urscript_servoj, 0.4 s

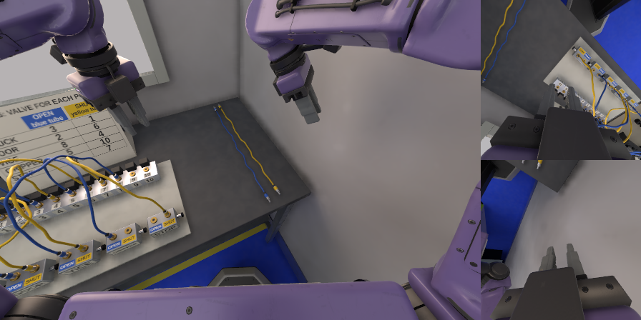R joints 152 1 30 82 13 -133 14, 454 -186 1214, -23 -56 -80, 92 -39 1, 24. L joints 151 48 55 105 -10 -118 -41, 422 220 1221, 0 -2 -100, -80 60 -1, 24. Torso joints 779. Base. Camera 113 -2 1487, 60 -2 -80, -3 -100 0
servoj([2.6614, 0.0144, 0.5322, 1.4393, 0.2244, -2.3205, 0.2372]) # right
rq_move(189) # right
servoj([2.6381, 0.8389, 0.9656, 1.8243, -0.1716, -2.0585, -0.7160]) # left
rq_move(189) # left
set_torso([0.779])
set_base([0.000, 0.000, 0.0000])

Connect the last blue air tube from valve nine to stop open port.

servoj([2.6882, 0.0211, 0.5377, 1.4713, 0.2261, -2.3126, 0.2444]) # right
servoj([2.6610, 0.8552, 0.9638, 1.8502, -0.1637, -2.0646, -0.7013]) # left
set_base([0.081, 0.000, 0.0020])
